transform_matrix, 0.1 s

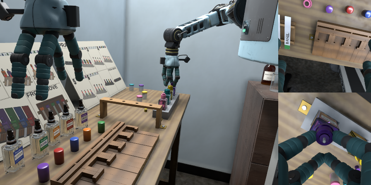R 319 -359 88, 0 -1 -100, -34 94 0, 16, tips 19 -16 130, 19 16 129, -19 4 131, -19 -6 131. L 538 284 219, 0 0 -100, 0 -100 0, 112, tips 19 66 131, 19 -66 131, -19 -66 131, -19 66 131. Base. Camera 349 612 301, 11 -96 -27, -99 -13 4
right matrix: -0.940 -0.341 -0.005 0.319 -0.341 0.940 -0.006 -0.359 0.006 -0.004 -1.000 0.088; gripper: 0.016; thumb: 0.019 -0.016 0.130; index: 0.019 0.016 0.129; middle: -0.019 0.004 0.131; ring: -0.019 -0.006 0.131
left matrix: 1.000 0.000 -0.002 0.538 0.000 -1.000 0.001 0.284 -0.002 -0.001 -1.000 0.219; gripper: 0.112; thumb: 0.019 0.066 0.131; index: 0.019 -0.066 0.131; middle: -0.019 -0.066 0.131; ring: -0.019 0.066 0.131
base: 0.000 0.000 0.000

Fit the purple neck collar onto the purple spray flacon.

right matrix: -0.940 -0.340 -0.001 0.319 -0.340 0.940 -0.002 -0.360 0.001 -0.001 -1.000 0.090; gripper: 0.001; thumb: 0.019 -0.002 0.125; index: 0.017 -0.004 0.121; middle: -0.019 -0.018 0.117; ring: -0.019 0.016 0.118
left matrix: 1.000 0.001 -0.002 0.538 0.001 -1.000 0.001 0.284 -0.002 -0.001 -1.000 0.220
